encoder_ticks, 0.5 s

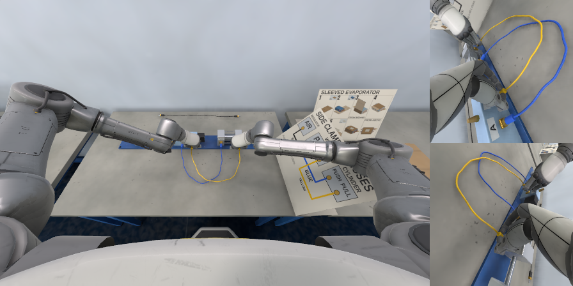R joints 46 50 -76 110 45 -44 -18, 588 -139 47, 36 -19 -91, 4 98 -19, 0, tips 18 40 122, 19 63 123, 7 48 68, -11 46 60. L joints 73 50 -114 106 31 -21 17, 593 131 49, 33 19 -92, -4 98 19, 0, tips 18 -41 123, 19 -63 123, 7 -48 68, -11 -46 60. Torso joints 842. Base. Head 0 53. Camera 129 0 712, 60 0 -80, 0 -100 0
2572,2615,1183,3296,2555,1546,1840,0,18,40,122,19,63,123,7,48,68,-11,46,60,2879,2611,752,3252,2400,1805,2237,0,18,-41,123,19,-63,123,7,-48,68,-11,-46,60,842,0,0,2048,2048,2654

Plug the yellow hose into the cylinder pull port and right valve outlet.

2562,2621,1185,3315,2538,1539,1852,0,20,56,114,21,51,117,7,49,66,-11,47,59,2867,2621,761,3271,2381,1790,2243,0,22,-57,114,21,-53,118,7,-49,66,-11,-47,59,842,0,0,2048,2048,2654
